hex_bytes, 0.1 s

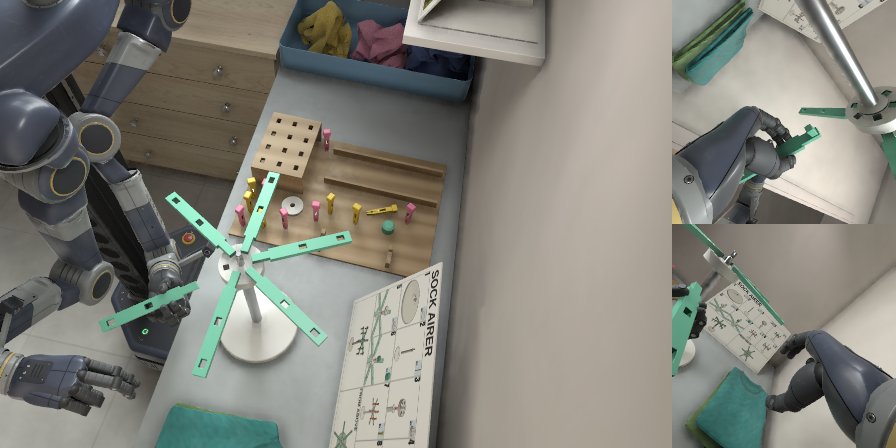R -331 847 187, 56 81 -17, 82 -57 0, 70, tips 15 4 125, 24 89 126, 6 89 125, -10 40 66, -21 39 60. L -281 875 357, 7 -93 -36, -40 -36 85, 16, tips 15 -29 124, 24 -60 126, 7 -61 125, -10 -43 56, -22 -42 51. Base. Camera 1893, 3 86 51, 100 -3 0

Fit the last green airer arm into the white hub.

80080080080080080043880080080080080080080080080080080080080080080084484F8AF7D481A793FBF800800800800800800800800800800800800800800800800800800
